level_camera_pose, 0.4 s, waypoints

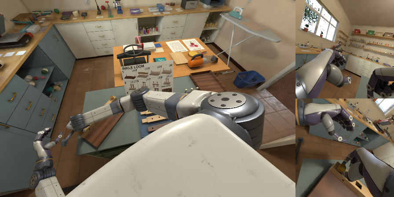R -439 658 195, -4 100 -2, -95 -3 31, 6, tips 5 33 124, 18 63 125, 7 45 69, -10 42 62, -22 41 55. L -552 605 174, 12 31 94, 79 55 -28, 46, tips 15 -16 124, 20 -77 125, 4 -77 125, -13 -78 121, -28 -80 109. Base. Camera 1611, 0 83 56, 100 0 0
R390664299496600498405497531006t500500500i500500500m500500500r500500500l500500500 L362651293512531594579555472046t500500500i500500500m500500500r500500500l500500500 B500500500

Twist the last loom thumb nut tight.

R390664298496600498405497531014t510492501i497505500l500500499 Ll500500501
